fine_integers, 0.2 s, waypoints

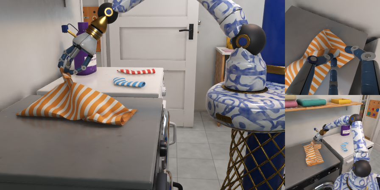R 546 -414 987, 60 -19 -78, -65 -68 -33, 25, tips 0 -6 145, 39 22 147, -7 8 146. Camera 962 535 1181, -60 -75 -28, -78 63 -1
54612,-41406,98673,-26159,12170,-10125,2489,0,-561,14476,3903,2230,14654,-670,846,14606

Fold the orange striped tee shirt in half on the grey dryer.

52552,-44212,95744,-23777,14897,-10606,993,0,-71,14226,3933,2240,14658,-133,79,14182
